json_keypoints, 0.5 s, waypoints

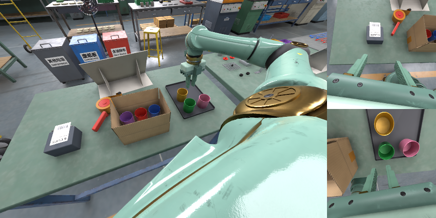R 368 -464 983, -11 3 -99, -26 -96 1, 24. L 433 266 1085, 47 -33 -82, -57 -82 0, 70. Base. Head -42 52. Camera 125 -51 1359, 46 -41 -79, -67 -74 0
{"right": {"points": [381.9, -467.2, 1102.3, 374.0, -442.9, 983.0, 362.4, -485.4, 983.3]}, "left": {"points": [376.2, 305.5, 1183.2, 406.8, 229.1, 1084.9, 458.2, 302.9, 1084.7]}, "base": [0.0, 0.0, 0.000], "head": [-0.736, 0.906]}

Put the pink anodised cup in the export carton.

{"right": {"points": [352.9, -563.5, 991.5, 326.7, -536.0, 875.5, 317.9, -579.1, 875.7]}, "left": {"points": [376.3, 305.3, 1183.2, 406.9, 229.0, 1084.8, 458.3, 302.8, 1084.7]}, "base": [0.0, 0.0, -0.001], "head": [-0.734, 0.906]}
